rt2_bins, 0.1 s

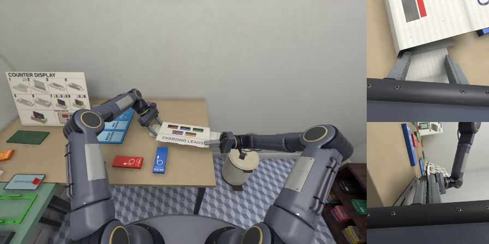R 470 -98 864, -11 99 2, 8 -1 100, 2. L 590 157 818, -25 -52 -82, -90 44 0, 59. Base. Head 2 47. Camera 50 1 1467, 68 2 -73, 3 -100 0

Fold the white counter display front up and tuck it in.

0 130 128 132 131 136 128 255 128 128 128 128 128 128 117 128 128 128 128 128
